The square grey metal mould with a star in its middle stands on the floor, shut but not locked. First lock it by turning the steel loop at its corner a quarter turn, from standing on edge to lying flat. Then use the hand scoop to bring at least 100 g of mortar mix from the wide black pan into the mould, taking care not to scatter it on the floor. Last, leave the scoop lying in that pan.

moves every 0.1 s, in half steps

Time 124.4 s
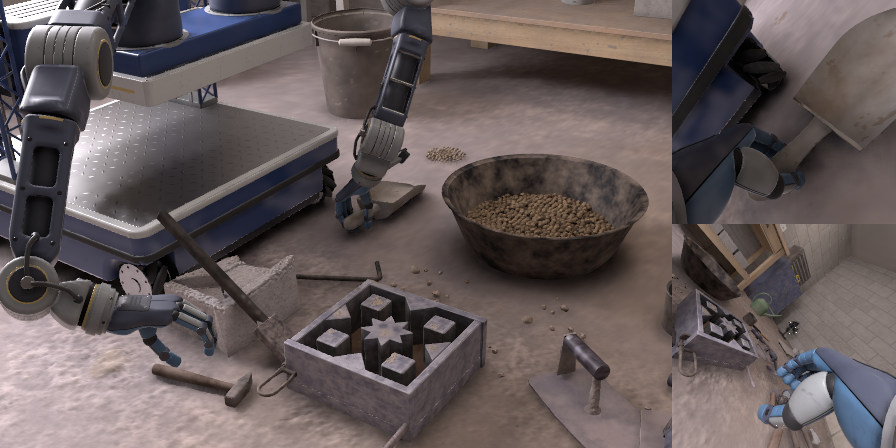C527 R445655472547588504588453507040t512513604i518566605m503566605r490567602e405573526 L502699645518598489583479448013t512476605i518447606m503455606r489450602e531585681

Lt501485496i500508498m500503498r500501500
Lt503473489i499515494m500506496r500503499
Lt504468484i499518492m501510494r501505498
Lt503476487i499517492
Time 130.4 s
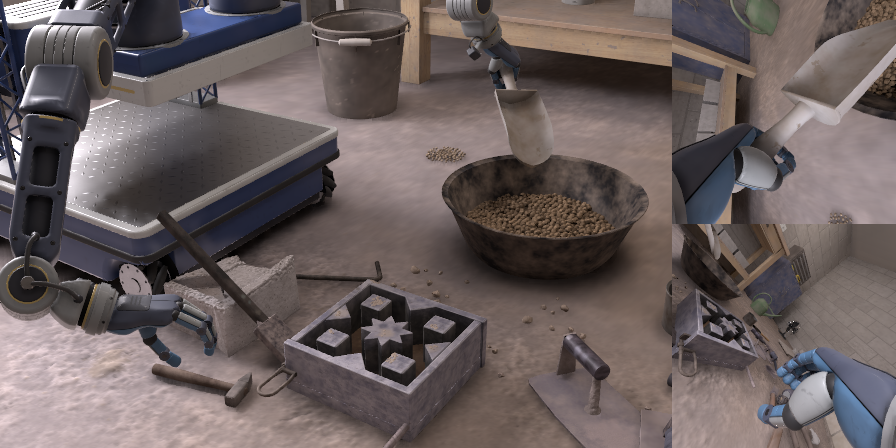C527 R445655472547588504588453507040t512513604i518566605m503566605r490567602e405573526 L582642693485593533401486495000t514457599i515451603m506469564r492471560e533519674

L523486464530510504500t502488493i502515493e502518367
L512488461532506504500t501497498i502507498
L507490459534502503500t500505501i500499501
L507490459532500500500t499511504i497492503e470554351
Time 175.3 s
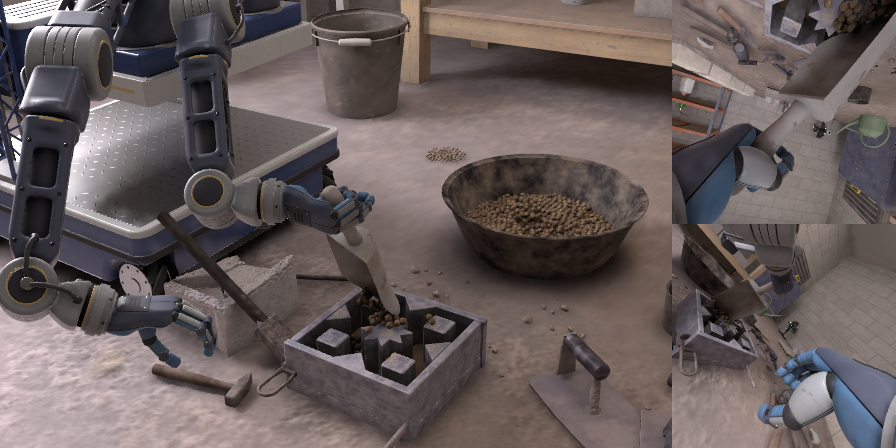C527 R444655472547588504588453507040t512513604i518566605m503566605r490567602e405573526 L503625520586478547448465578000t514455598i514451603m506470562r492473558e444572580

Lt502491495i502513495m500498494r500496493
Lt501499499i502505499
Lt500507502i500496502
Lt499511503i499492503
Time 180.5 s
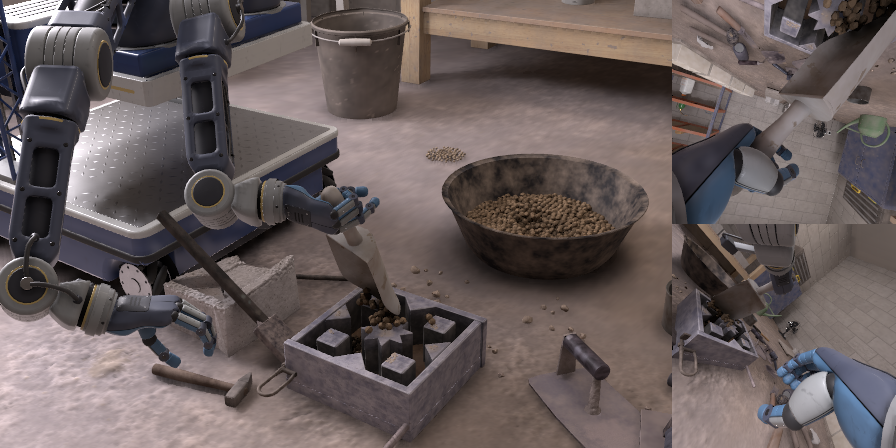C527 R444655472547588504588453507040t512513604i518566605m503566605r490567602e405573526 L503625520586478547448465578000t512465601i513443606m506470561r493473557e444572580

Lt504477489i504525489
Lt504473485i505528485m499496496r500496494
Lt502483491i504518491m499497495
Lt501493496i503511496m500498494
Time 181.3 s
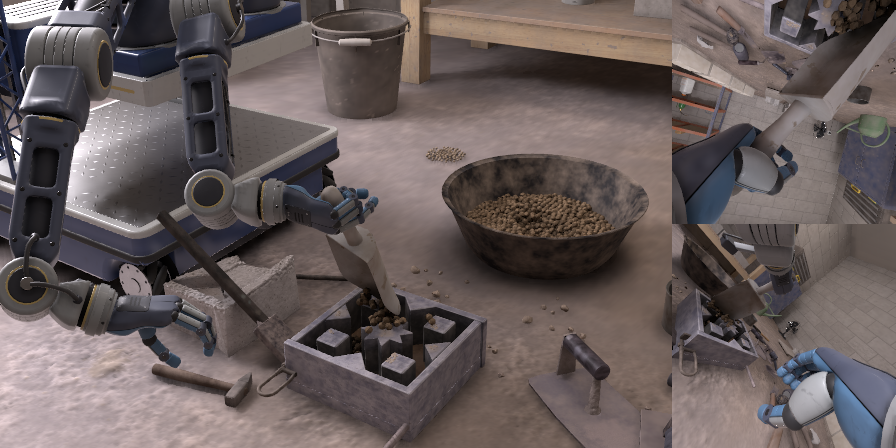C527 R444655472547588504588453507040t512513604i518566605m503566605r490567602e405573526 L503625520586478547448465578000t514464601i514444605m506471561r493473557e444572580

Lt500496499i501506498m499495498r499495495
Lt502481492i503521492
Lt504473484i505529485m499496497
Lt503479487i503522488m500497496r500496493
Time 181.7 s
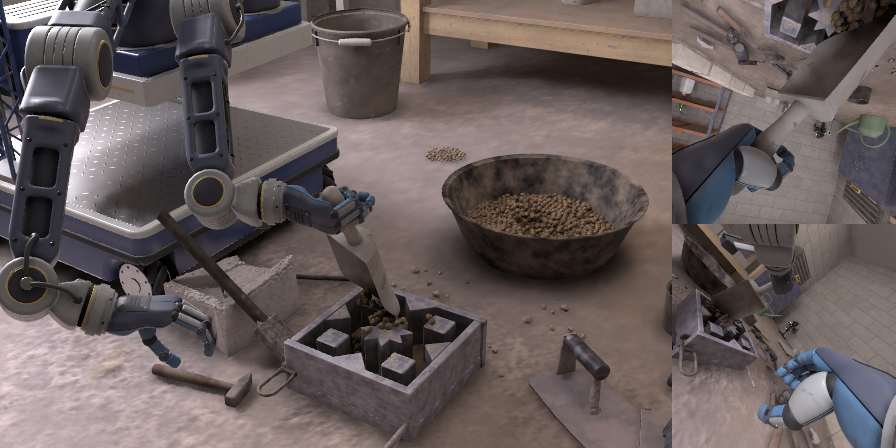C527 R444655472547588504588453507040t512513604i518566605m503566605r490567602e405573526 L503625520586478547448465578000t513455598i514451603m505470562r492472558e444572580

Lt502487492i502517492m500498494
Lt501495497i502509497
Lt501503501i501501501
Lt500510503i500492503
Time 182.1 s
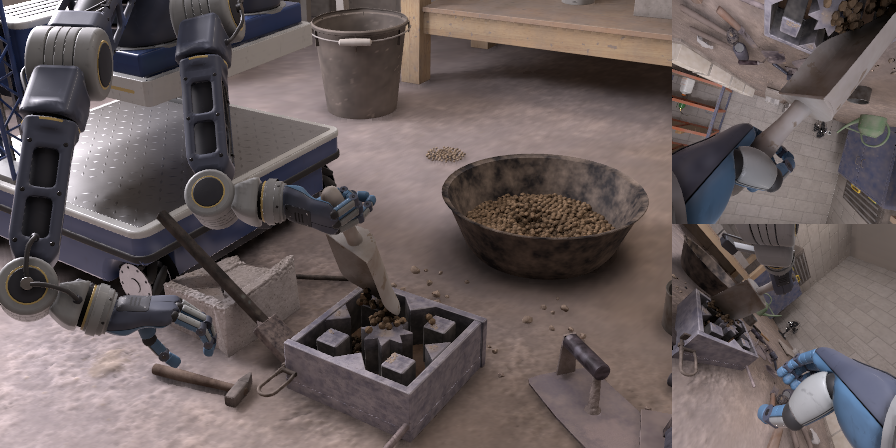C527 R444655472547588504588453507040t512513604i518566605m503566605r490567602e405573526 L503625520586478547448465578000t514458599i514449604m506471561r492473557e444572580

Lt499510503
Lt499506502i499497501m500496497
Lt501489496i502514495m500495498r500495495
Lt503476488i504527487m500496497r500496495
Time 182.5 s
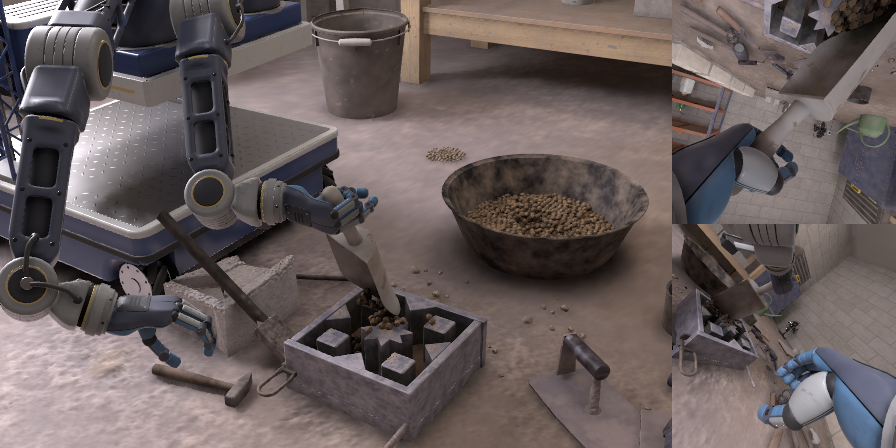C527 R444655472547588504588453507040t512513604i518566605m503566605r490567602e405573526 L503625520586478547448465578000t513459599i514450604m506470562r493473558e444572580

Lt504474486i505527485r500496494
Lt502485492i502517492m500498495
Lt501494497i502509497m500498494
Lt500502500i499501500
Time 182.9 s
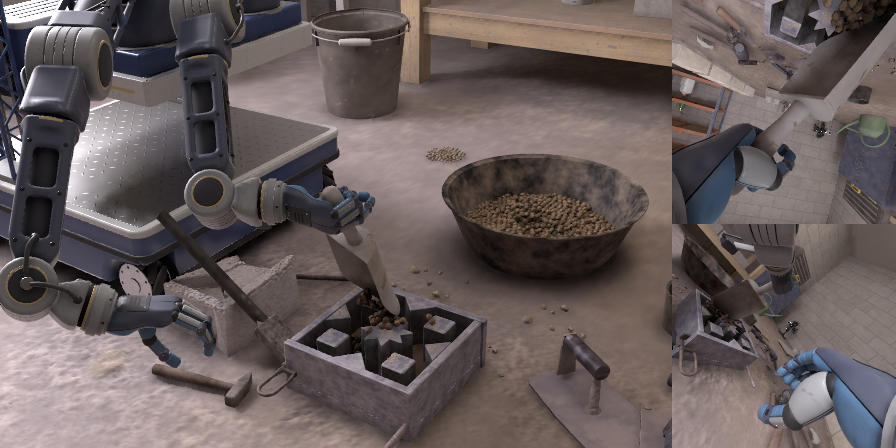C527 R444655472547588504588453507040t512513604i518566605m503566605r490567602e405573526 L503625520586478547448465578000t513456599i517451603m506470561r493473557e444572580

Lt499510503i496492502
Lt499510503i498492502m500497496r500496493
Lt500505502i500496501m499496497r499496494
Lt502489496i502513496m499495498r499495495
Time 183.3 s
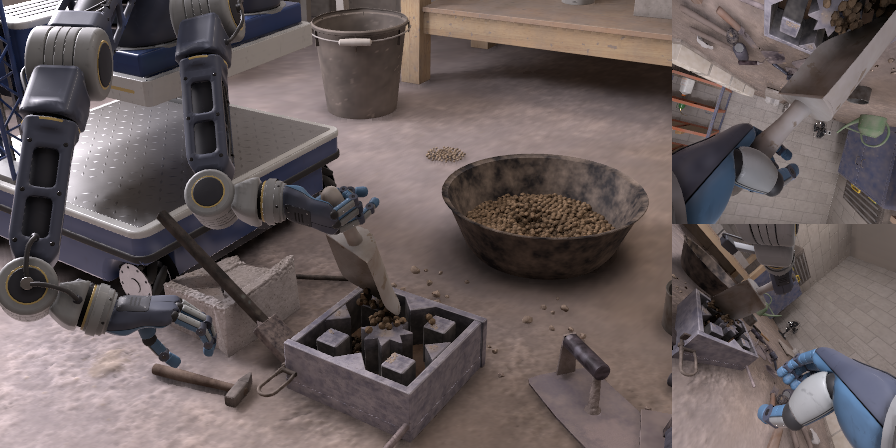C527 R444655472547588504588453507040t512513604i518566605m503566605r490567602e405573526 L503625520586478547448465578000t513465601i514444605m506470561r492473557e444572580

Lt504476488i504526488m499496497
Lt504475486i504527486m500497496r500496494
Lt502485492i503517492m500498495
Lt501494497i503509497m500498494
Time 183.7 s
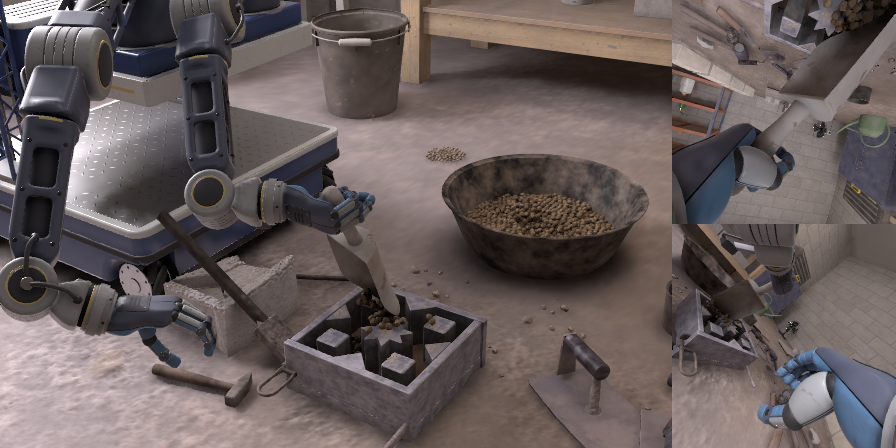C527 R444655472547588504588453507040t512513604i518566605m503566605r490567602e405573526 L503625520586478547448465578000t514456599i513451603m506470562r492473558e444572580

Lt500502500i501501500
Lt499510503i500493503
Lt498510503i498493503m500497495r500496493
Lt499506502i499497501m500496497r500496494
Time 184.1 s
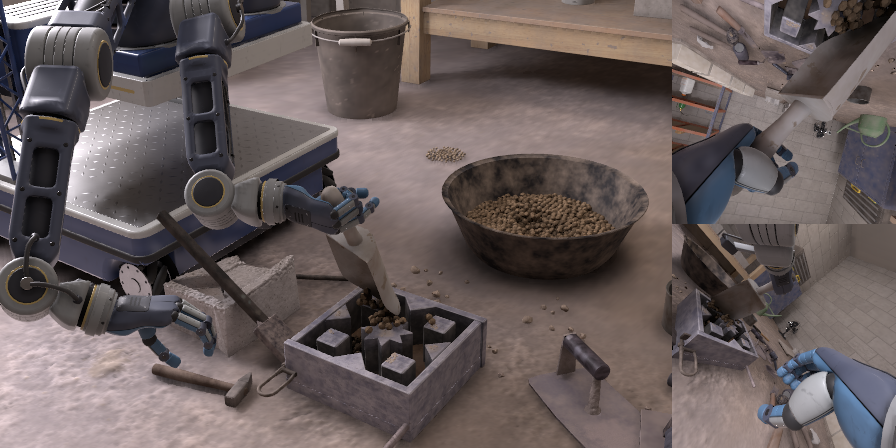C527 R444655472547588504588453507040t512513604i518566605m503566605r490567602e405573526 L503625520586478547448465578000t513465601i513443606m506471561r493473557e444572580

Lt501489496i501514495m500496498r500495495
Lt503476488i504527487
Lt504474486i505526486m500497496r500496494
Lt502485491i503517491m500498495
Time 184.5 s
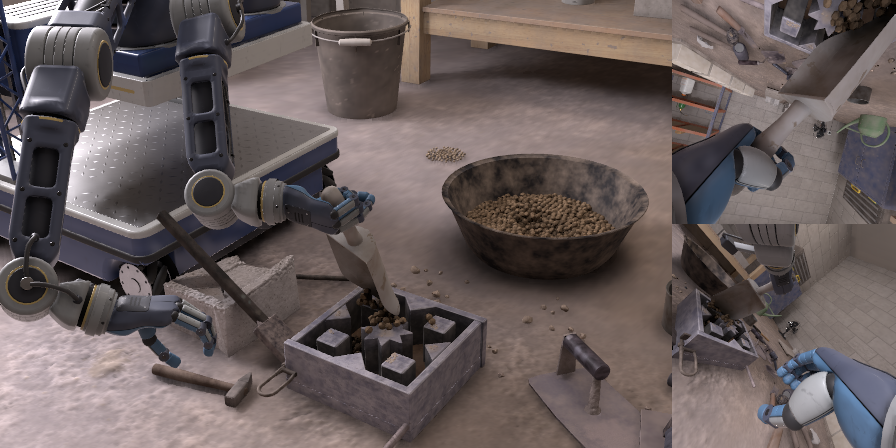C527 R444655472547588504588453507040t512513604i518566605m503566605r490567602e405573526 L503625520586478547448465578000t514456599i514451603m506470562r493473558e444572580

Lt501494497i502509497m500498494
L500496500t500502500i501501500
L500490500t499510503i499493502
L500482500t499510503i499493502m500497496r499496493
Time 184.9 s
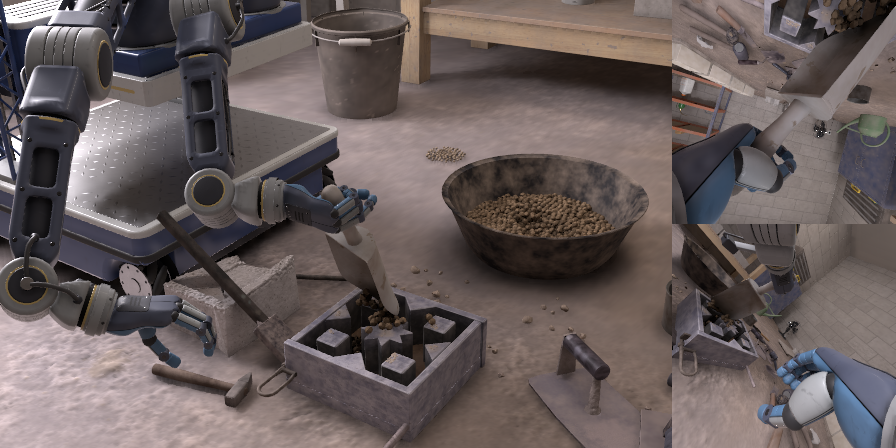C527 R444655472547588504588453507040t512513604i518566605m503566605r490567602e405573526 L503624520585478547448465578000t513461600i514446605m506471561r493473557e444571580

L497478499498500497500t499507503m499496497r499496494
L497478499497500495500t501492497i501510497m499495498r499495495
L499484498500502491500t503478490i504523490m499496498
L497492495499502487500t504473485i505528486m500497497r500496494
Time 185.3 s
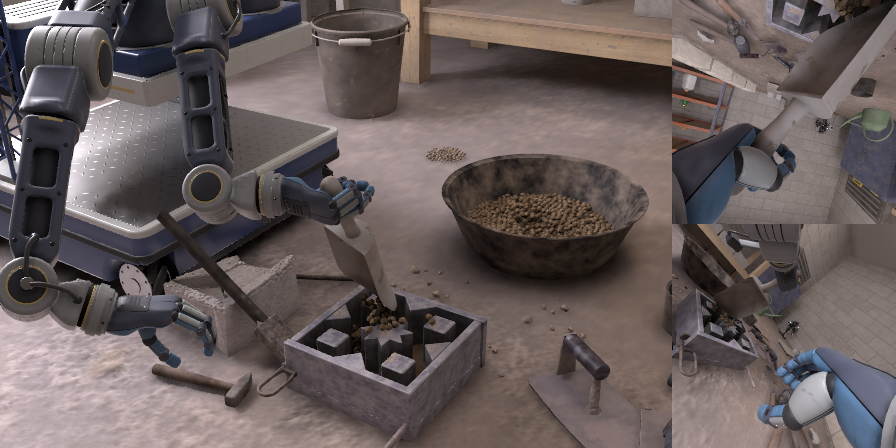C527 R444655472547588504588453507040t512513604i518566605m503566605r490567602e405573526 L503620520585473546447469579000t514456599i519452603m506470562r492472558e443569579

L497500495500502484500t503482490i501519490m500497495
L498500497500504484500t501492496i497510496m500498495
L498498497499504487500t502500500i500502500m500498495
L496498498499502489500t501508502i500494502
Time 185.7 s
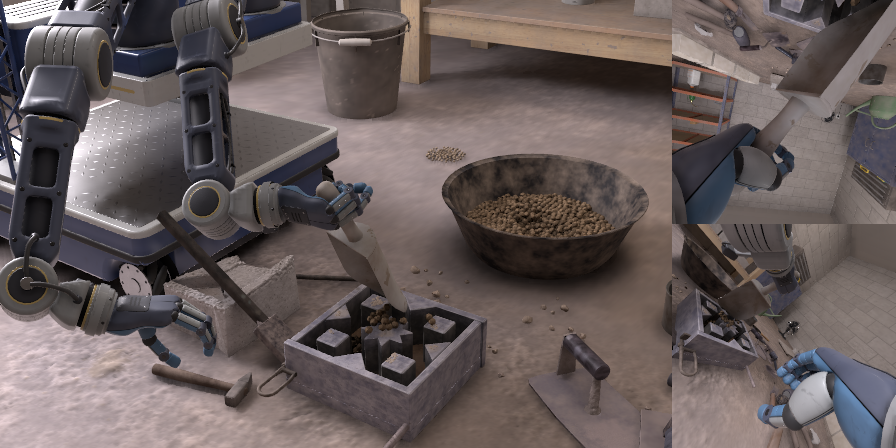C527 R444655472547588504588453507040t512513604i518566605m503566605r490567602e405573526 L502621519583466545446474580000t512457599i515451603m506470561r492472558e444578582

Lt500510503i499492503
Lm500497497
Lt501494498i501508498m499496498
Lt503479490i503523490
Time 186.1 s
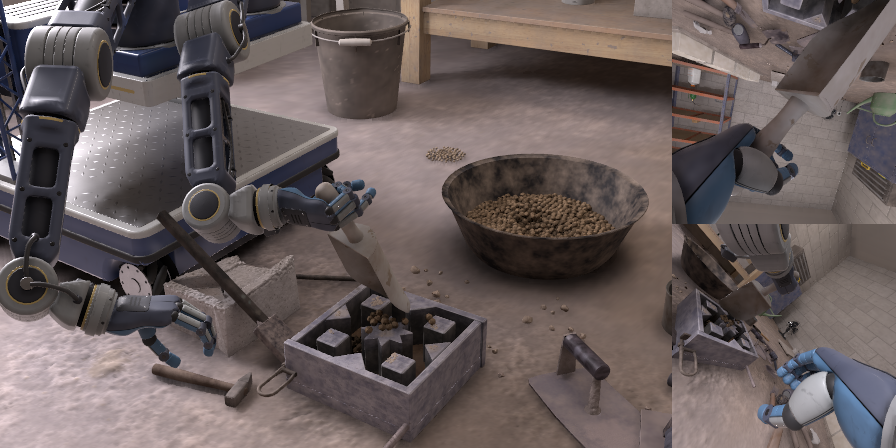C527 R444655472547588504588453507040t512513604i518566605m503566605r490567602e405573526 L502621519582464545445476580000t513461600i515448605m506470561r493472558e445581583

Lt505473485i505529484
Lt503483490i502518490m500497496
Lt502493496i500509496m500498495
Lt502500500i501501500
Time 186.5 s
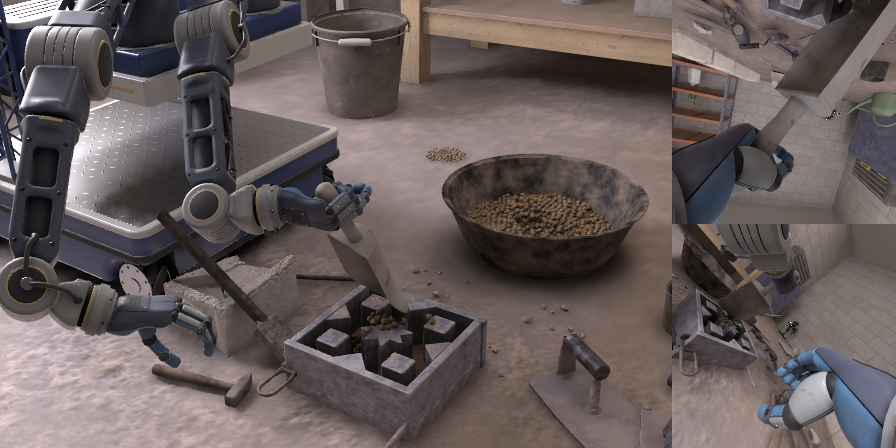C527 R444655472547588504588453507040t512513604i518566605m503566605r490567602e405573526 L502621519582464545445476580000t512457598i514451603m506470561r493472558e445581583

Lt501508503i500493503m500498495
Lt500510503i499491503m500497496
Lm500496497
Lt501496499i501506498m499496499
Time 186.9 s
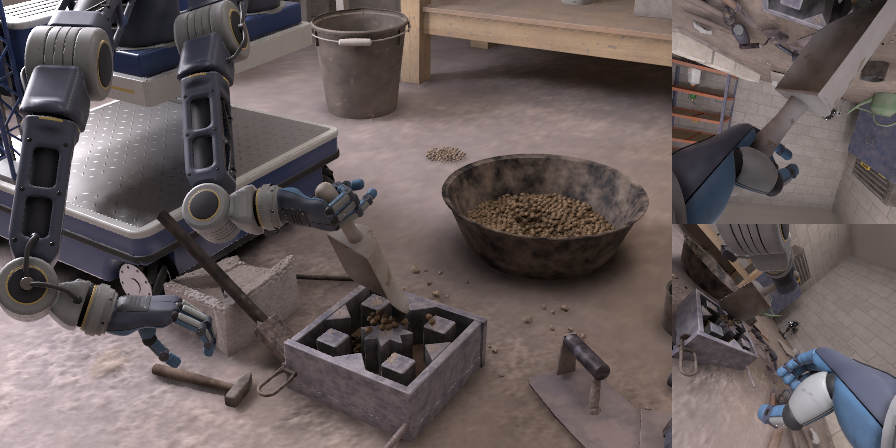C527 R444655472547588504588453507040t512513604i518566605m503566605r490567602e405573526 L502621519582464545445476580000t512465601i514442606m506470561r493473558e445581583

Lt503481491i503521491
Lt505473485i505529485m499497497
Lt503480488i503521488m500497496
Lt502490495i502512495m500498495
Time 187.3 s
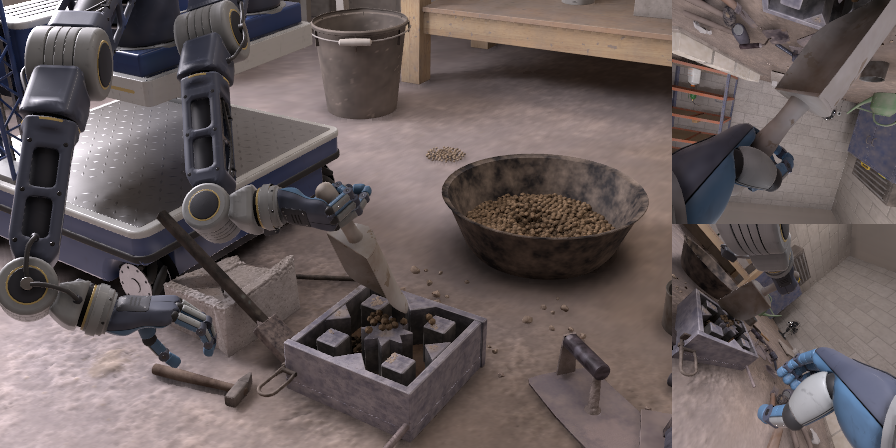C527 R444655472547588504588453507040t512513604i518566605m503566605r490567602e405573526 L502621519582464545445476580000t512456598i514452603m506470561r493472558e445581583

Lt502498499i502504499
Lt501506502i500496502m500498495
Lt499510503i497491503
Lm500497497
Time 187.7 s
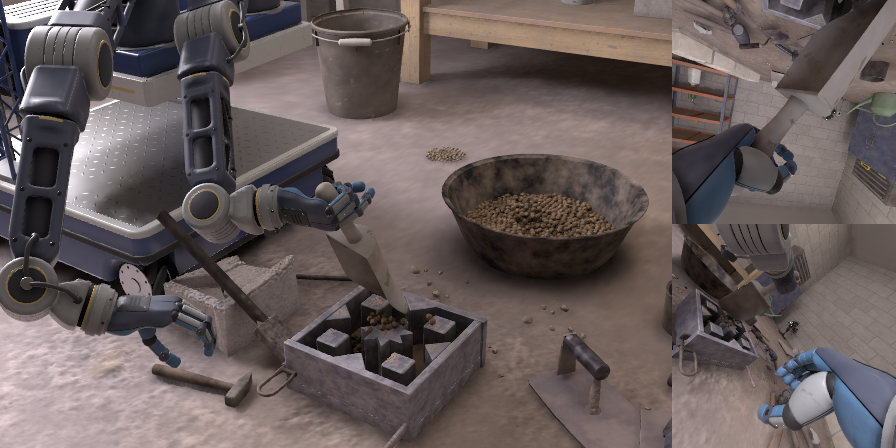C527 R444655472547588504588453507040t512513604i518566605m503566605r490567602e405573526 L502621519582464545445476580000t513463601i514445606m506471560r493473558e445581583

Lt500497499i500505498m499496498
Lt503481491i503522491
Lt504473485i505529485
Lt503480488i503521488m500497497
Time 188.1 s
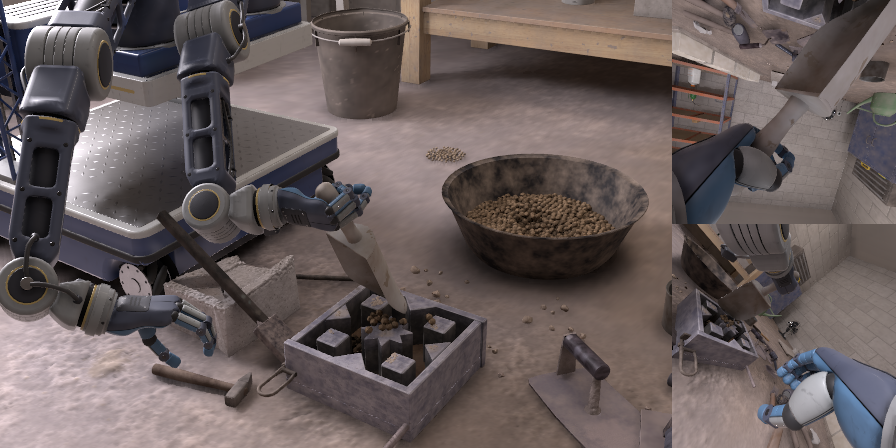C527 R444655472547588504588453507040t512513604i518566605m503566605r490567602e405573526 L502621519582464545445476580000t512456598i515452603m506470561r493472558e445581583

Lt503489494i502513494m500498495
Lt502497498i502505498
Lt501505501i499497501
Lt499511503i495490503m500498495
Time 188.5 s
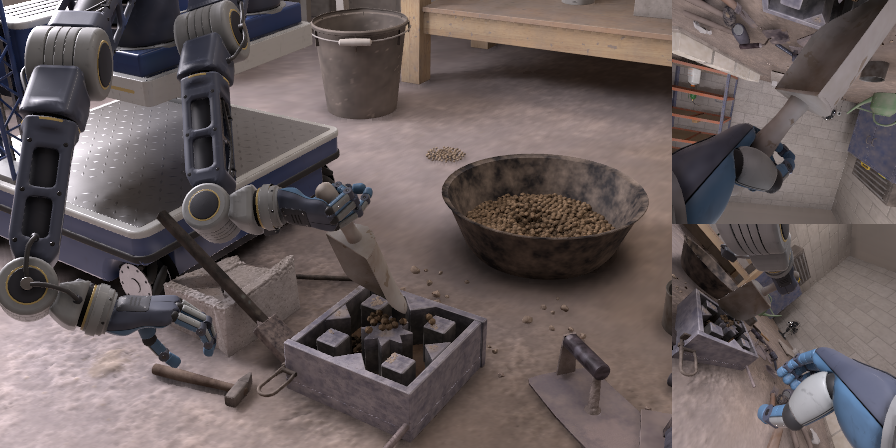C527 R444655472547588504588453507040t512513604i518566605m503566605r490567602e405573526 L502621519582464545445476580000t513459599i516449604m506471560r493472558e445581583

Li497491503m500497497
Lt500503502i499498501m500496498
Lt502487495i502516494m499496499r499496495
Lt504474487i504528486m499496498r499496494
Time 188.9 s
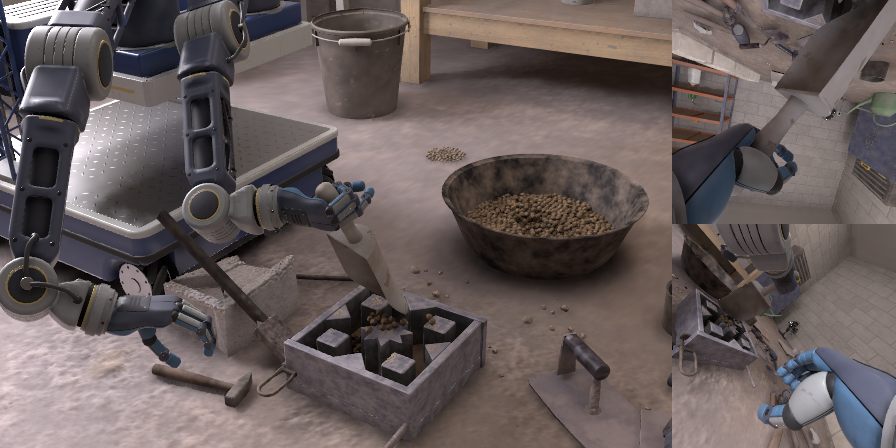C527 R444655472547588504588453507040t512513604i518566605m503566605r490567602e405573526 L502621519582464545445476580000t513462600i514447605m506470561r493472558e445581583

Lt504475486i504526486m499497497
Lt503486493i503515493m500498495
Lt502495497i502507497
Lt500503501i497498501
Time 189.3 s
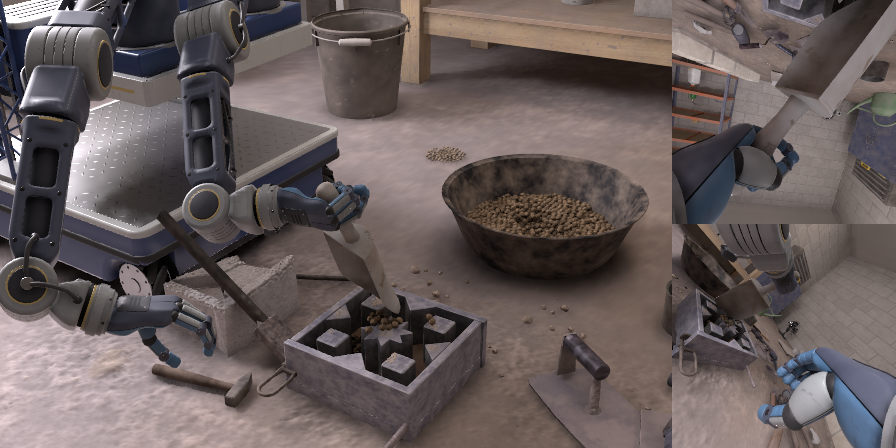C527 R444655472547588504588453507040t512513604i518566605m503566605r490567602e405573526 L502621519582464545445476580000t512455598i520456601m506470561r492472558e445581583

Lt499512504i493485505m500498495
Lm500497496
Li498494502m500496498
Lt501493498i500509497r500496494
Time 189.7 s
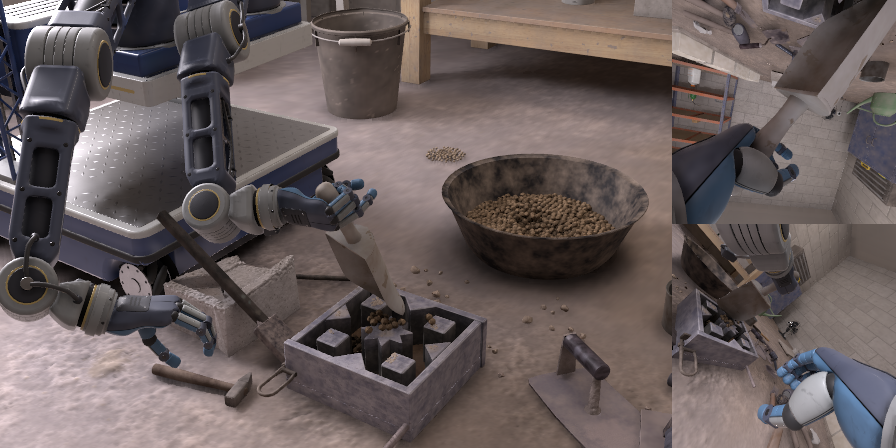C527 R444655472547588504588453507040t512513604i518566605m503566605r490567602e405573526 L502621519582464545445476580000t512466601i514443606m506470561r492472558e445581583

Lt503479491i503523490
Lt504473485i504529485
Lt503481488i502520489m499497496
Lt502491495i499510496m500498495
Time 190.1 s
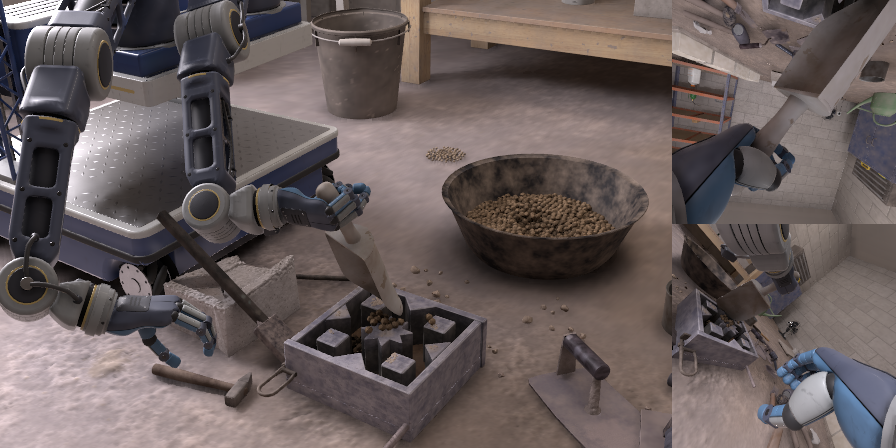C527 R444655472547588504588453507040t512513604i518566605m503566605r490567602e405573526 L502621519582464545445476580000t510455598i515454602m506470561r492472558e445581583

Lt503499499i500502500
Lt502506502i500493503
Lt501510503i498490503
Lt500508503m500497497
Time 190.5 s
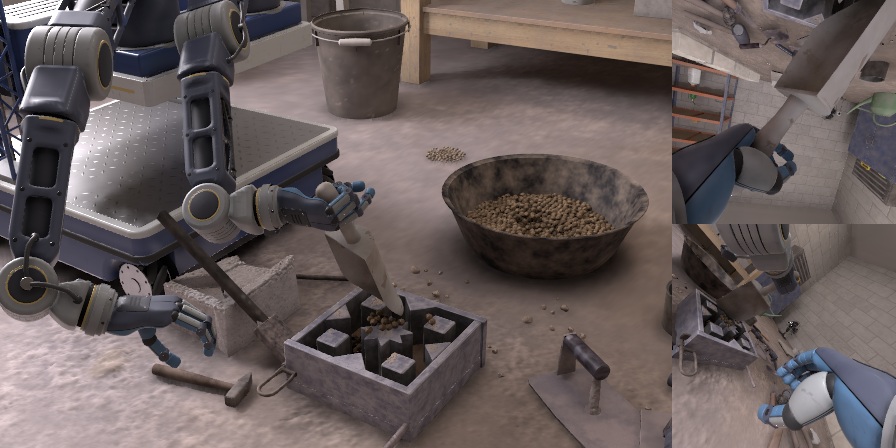C527 R444655472547588504588453507040t512513604i518566605m503566605r490567602e405573526 L502621519582464545445476580000t512463601i515445606m506470560r492472558e445581583

Lt500502501i499500500m499496498
Lt502486495i502516494m499496499
Lt504474487i504528487m499497498
Lt504476486i504525486m500497497
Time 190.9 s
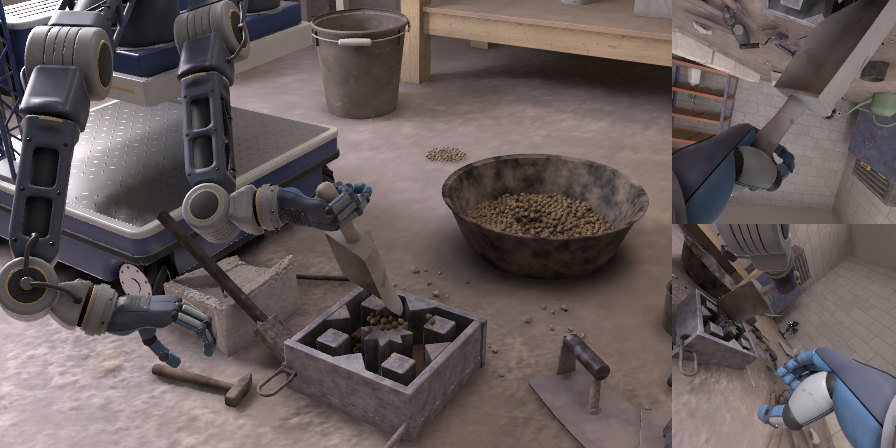C527 R444655472547588504588453507040t512513604i518566605m503566605r490567602e405573526 L502621519582464545445476580000t512456599i514452603m506470561r492472558e445581583

Lt503486492i502516492m500498495
Lt503494497i503508497
L505494504497500502500t501502501i501499501
L516484512492500507500t500510503i499491503m500498495
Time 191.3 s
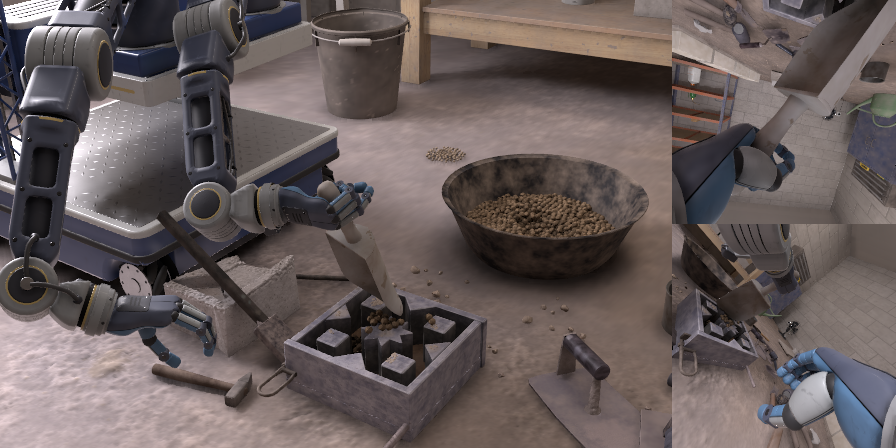C527 R444655472547588504588453507040t512513604i518566605m503566605r490567602e405573526 L502621519582465545446476580000t512458599i515451604m506470561r492472558e444580582

L528474521488500516500m500498496
L540468530483500523500t500506502i499495501m500497498e491382475
L549468537478500526500t501492497i501510496m499496499
L553470541476498527500t504478490i504524490m499496498
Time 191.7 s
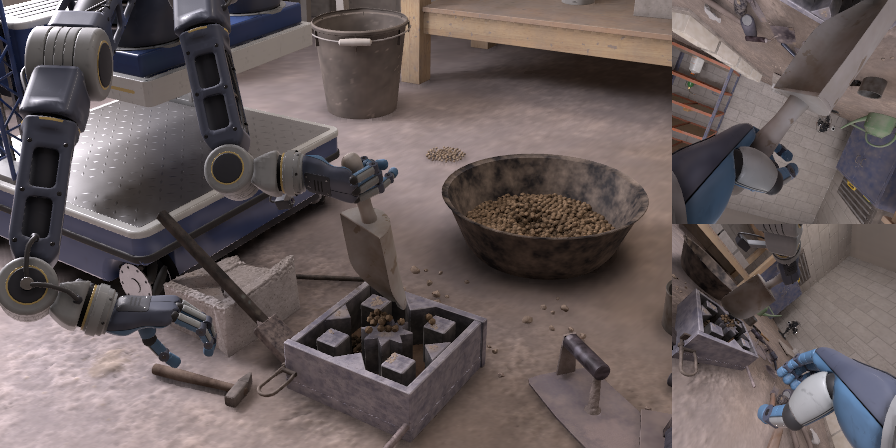C527 R444655472547588504588453507040t512513604i518566605m503566605r490567602e405573526 L511616525586482548449478583000t512464601i514445605m506470561r492472558e443557578

L554474543477498529500t505473485i505528486
L553480541477500529500t503482489i500518490m500498496
L553484541477500529500t502494497i497504499m500498495
L554488543477498529500t503501501i499496503
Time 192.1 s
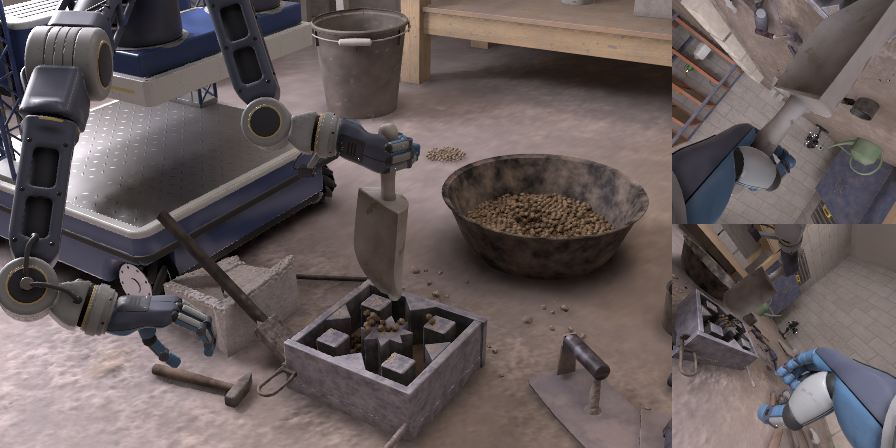C527 R444655472547588504588453507040t512513604i518566605m503566605r490567602e405573526 L524613535587512549453482587000t509455598i516458601m505470561r492472558e449537578

L556492542479498528500t503508503i499487505
L556498542479500528500t501510504i498486505
L553504541477500529500t501510503i499489503m500497497
L553508541476498527500t501501501i500501500m500496498
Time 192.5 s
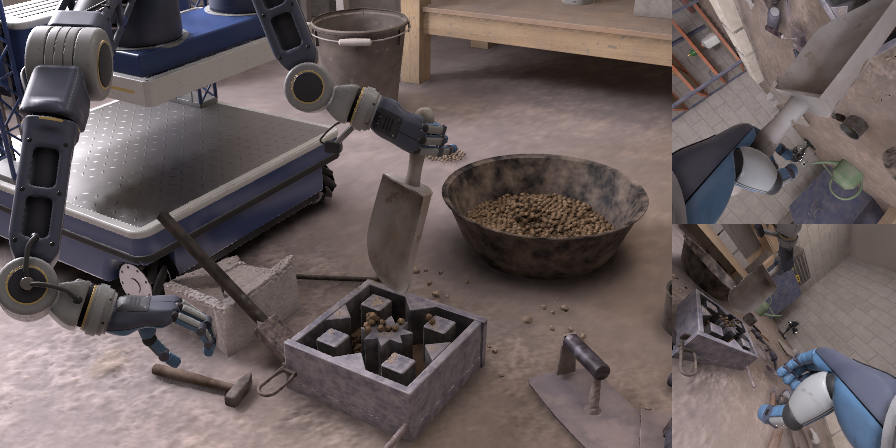C527 R444655472547588504588453507040t512513604i518566605m503566605r490567602e405573526 L535614543581536545456487589000t511465601i515443606m506470561r492472558e458525581

L552512539476498527500t502485493i502517493
L551516540477500529500t504474486i504528486
L550518538477500529500t504477486i503525486m500497496
L547522538477500529500t504487493i503514493m500498495
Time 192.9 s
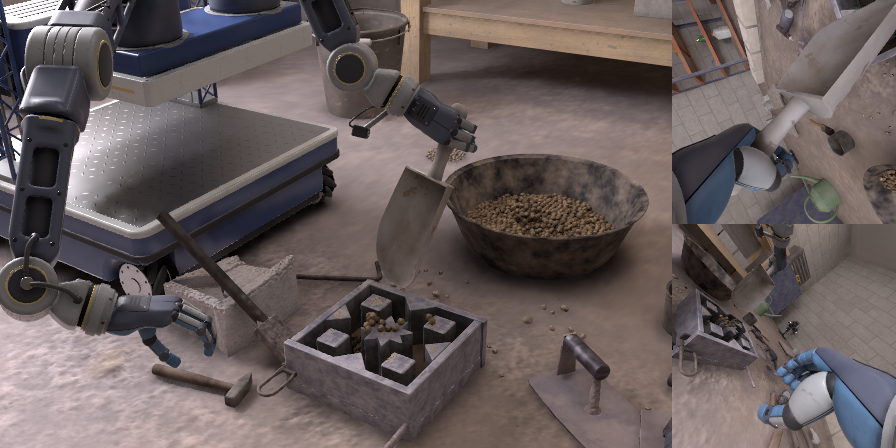C527 R444655472547588504588453507040t512513604i518566605m503566605r490567602e405573526 L546619551572558538458493590000t510456598i514453602m506469562r492472558e469519585

L545524534477500529500t503495497i502506498
L543528535476500530500t501503501i498497502
L544528532476500530500t500511504i494486505m500498495
L540532530477500529500m500498496
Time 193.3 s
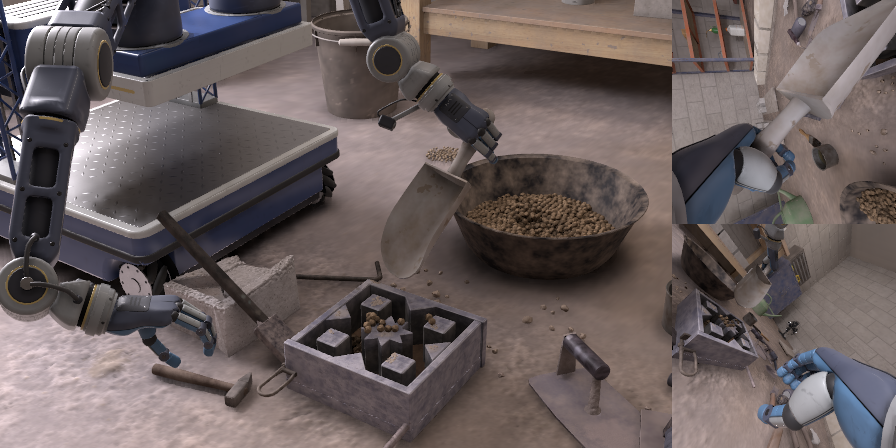C527 R444655472547588504588453507040t512513604i518566605m503566605r490567602e405573526 L555627558557577527458499591000t512462600i515446605m506470561r492472558e488517593

L536534528477500529500t500506502i498495501m500497497
L534538527476500530500t501491497i500510496m500496498
L532540523476500530500t503478490i503524490
L528544521477500529500t505473485i505528485m500497496
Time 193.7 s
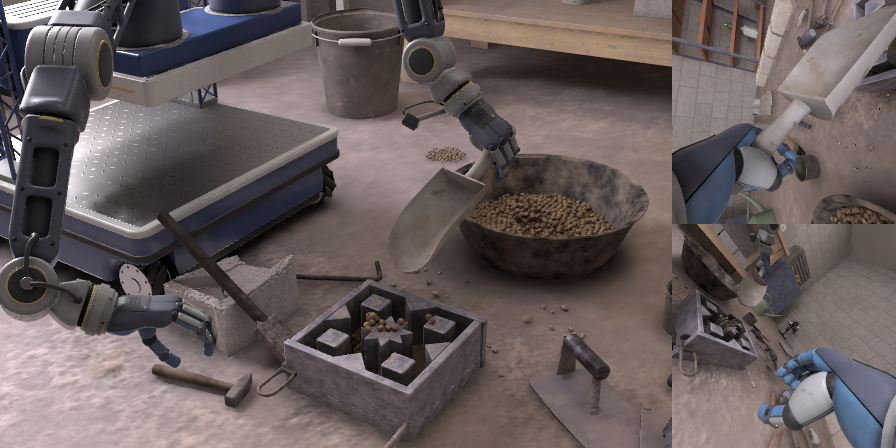C527 R444655472547588504588453507040t512513604i518566605m503566605r490567602e405573526 L560635563542589516458504591000t513458599i518452603m506469562r492472558e509520608

L523540528478498526500t503482490i500519491m500498495
L519532545481492523500t502494497i497503499
L509522568486484515500t503501501i500496503
L501512594492474509500t503508503i500487505
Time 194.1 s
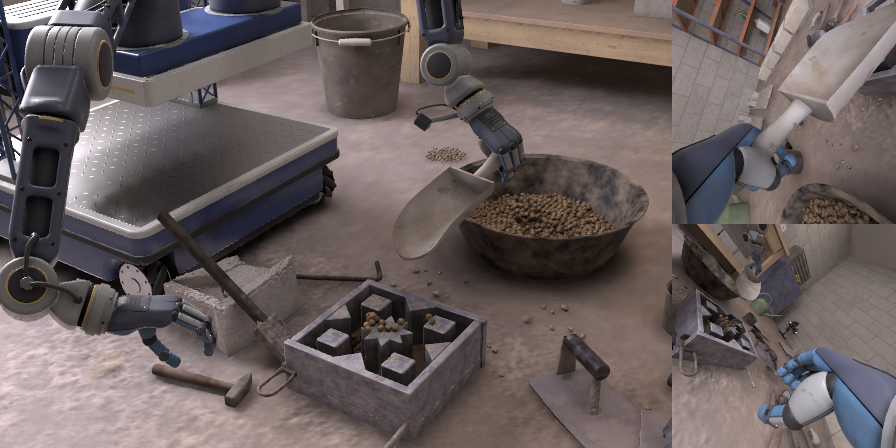C527 R444655472547588504588453507040t512513604i518566605m503566605r490567602e405573526 L564643575527596507449508586000t510456598i516456602m505470562r492472558e524526623

L495504609496468505500t502510503i499486505e524484553
L493498612499466503500t501510503i499489504m500497496
L488498613501466502500t501501501i500501500m500496497
L485498610498464501500t502485494i501517493
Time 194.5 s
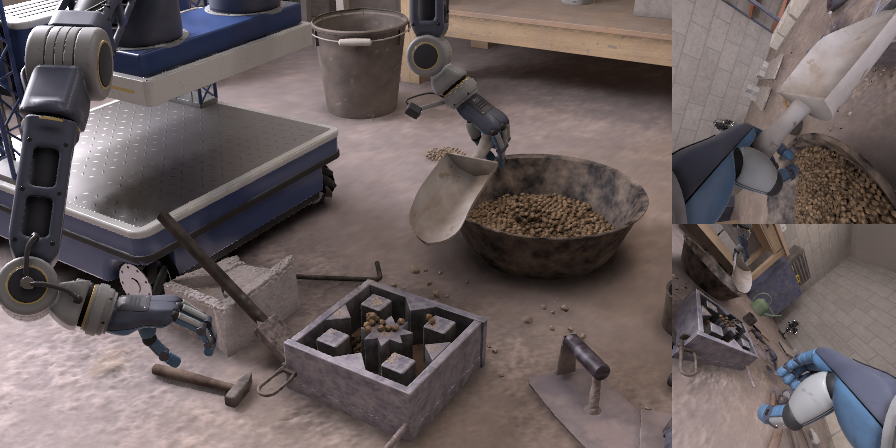C527 R444655472547588504588453507040t512513604i518566605m503566605r490567602e405573526 L562644599524596513429508570000t512463601i516445606m506470562r492472558e527522633

L483498607498464501500t505474486i504528485
L481496600501466502500t504477487i503524487m500497495
L479496597501466502500t503486492i503515493m500498494e510492538
L477498594498464501500t503495497i503506498
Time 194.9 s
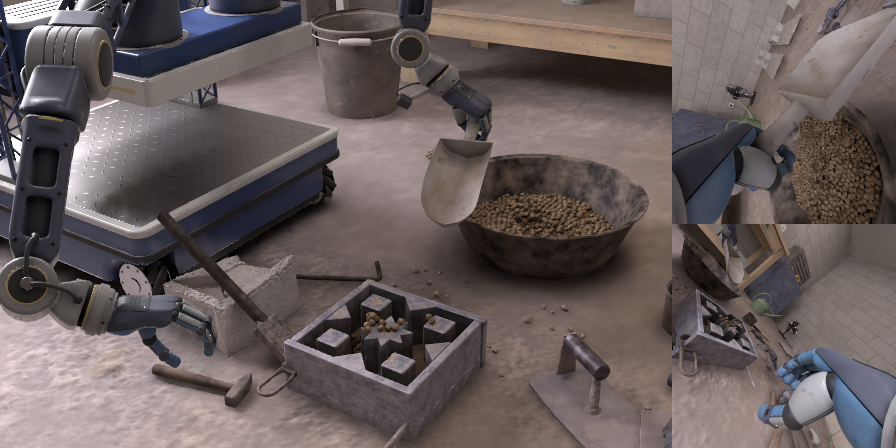C527 R444655472547588504588453507040t512513604i518566605m503566605r490567602e405573526 L557644621519596519413508549000t512455598i521457601m505470562r492472558e529520640

L477498589498464501500t501503501i498497502
L476496583500464500500t499511504i493485505
L474496579500466500500m500497495
L472498576498466501500i498495501m500497496
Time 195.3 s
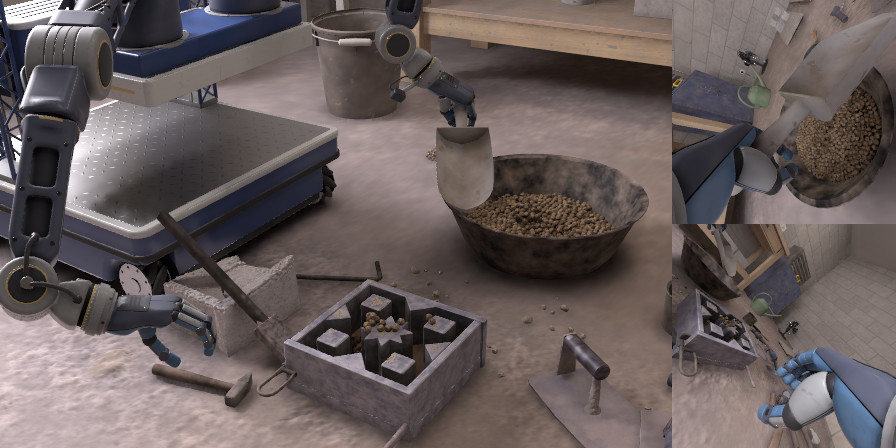C527 R444655472547588504588453507040t512513604i518566605m503566605r490567602e405573526 L552644638514596523404508525000t511464601i515444605m506470562r492472558e531520646

L472498569499464503500t502492497i501510497m500496497
L475498565500464500500t504478490i503523490
L475496561500466500500t505473485i504528485m500497496e508502526
L475496558498466501500t503482490i500519490m500498495e507500528
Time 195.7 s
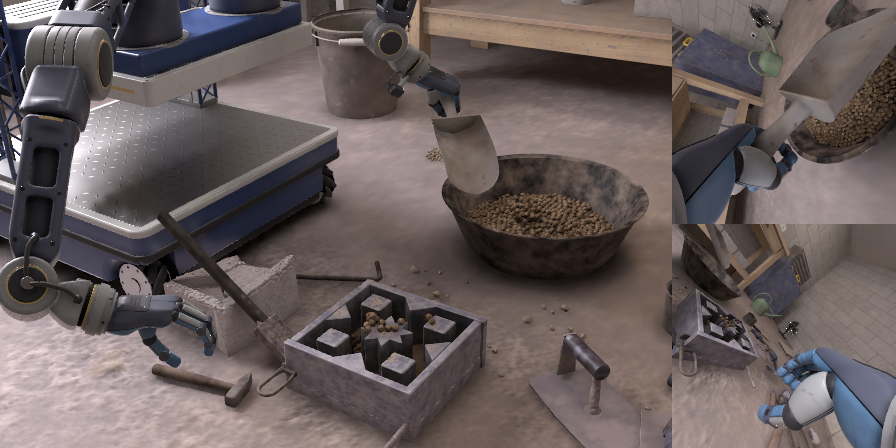C527 R444655472547588504588453507040t512513604i518566605m503566605r490567602e405573526 L547644651508596526400507503000t512454598i520456601m505470563r492472558e533521650

L477498552498464501500t502493496i497506498e506504527
L477498548500464500500t503500500i500497503
L478496542500466500500t503507503i500488505
L481496539500466500500t502510503i499488504m500498495
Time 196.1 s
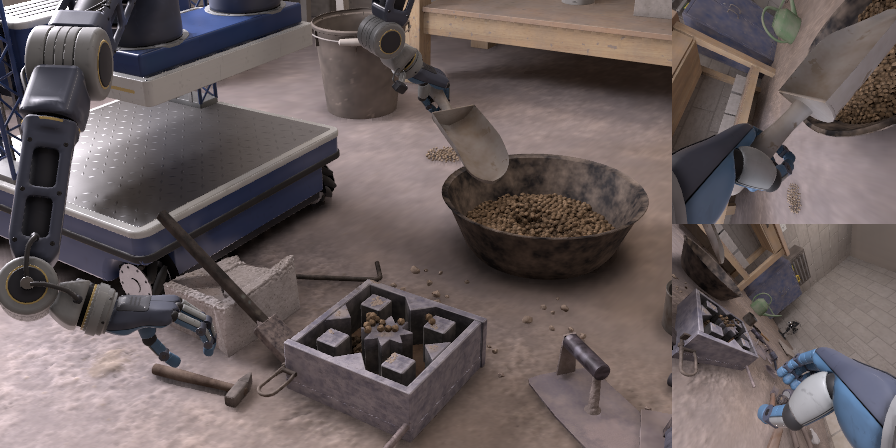C527 R444655472547588504588453507040t512513604i518566605m503566605r490567602e405573526 L541644662499596528404507474000t512459600i516449605m505470562r492472558e533522654

L484498537498464501500m500497496
L487498533498464501500t500501500i499501499m500496497
L490496527500468500500t502485494i502517494
L493494520504472502500t504474486i504528486
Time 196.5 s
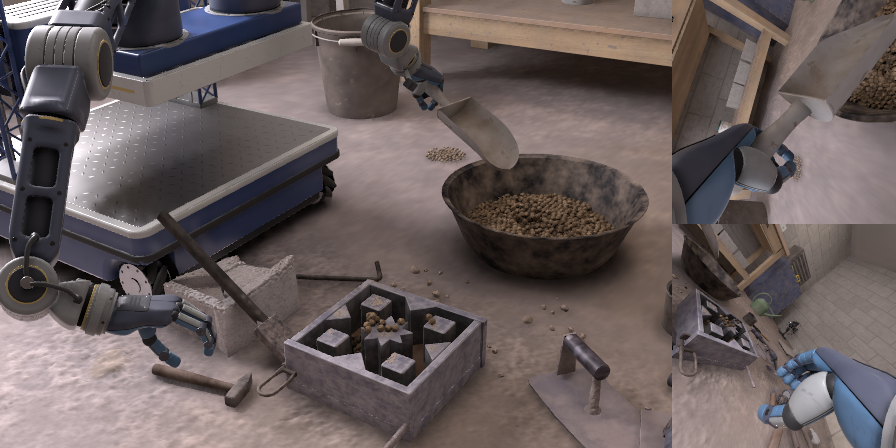C527 R444655472547588504588453507040t512513604i518566605m503566605r490567602e405573526 L538644669491596528413506451000t512458599i516451603m505470563r492472558e534521656

L500492512508476507500t504476487i503525487m500497495e497492499
L506488503510482510500t503487493i502515493m500498494
L513486495513488515500t503495498i502506498
L518486487518494520500t501503501i497497501
